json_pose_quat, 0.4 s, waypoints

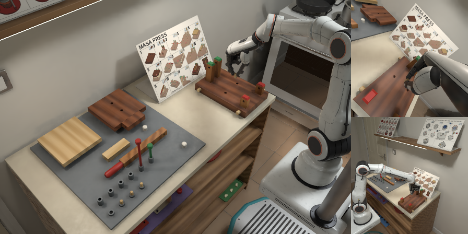R 585 -154 147, -7 -1 -100, 96 28 -7, 0, tips 21 54 176, 23 81 177, 10 64 90, -14 60 80, -31 60 72. Base. Camera -80 916 1070, 50 -50 -71, -70 -71 1
{"arm": {"position": [0.585, -0.154, 0.147], "rotation": [0.025, -0.600, -0.799, 0.026], "gripper": 0.000, "thumb": [0.021, 0.054, 0.176], "index": [0.023, 0.081, 0.177], "middle": [0.010, 0.064, 0.090], "ring": [-0.014, 0.060, 0.080], "little": [-0.031, 0.060, 0.072]}, "base": [0.000, 0.000, 0.000]}

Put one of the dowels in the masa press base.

{"arm": {"position": [0.599, -0.212, 0.099], "rotation": [0.002, -0.609, -0.793, -0.001], "thumb": [0.023, 0.073, 0.169], "index": [0.026, 0.062, 0.170], "middle": [0.010, 0.063, 0.090], "little": [-0.030, 0.060, 0.072]}, "base": [0.000, 0.000, 0.001]}
